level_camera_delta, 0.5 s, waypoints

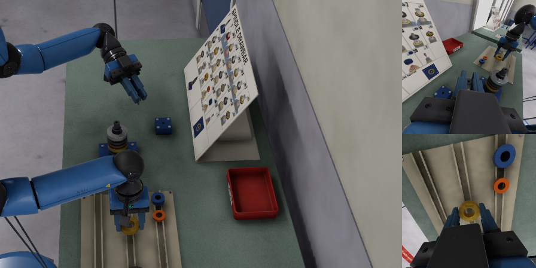R -101 1270 910, 0 100 0, 99 0 15, 47. L -101 1156 1270, 54 34 -77, -82 0 -57, 14. Base. Camera 2175, 5 71 70, 100 -6 0

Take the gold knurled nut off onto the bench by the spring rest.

R499515500500500500490 L500500500500500500486 B500500500
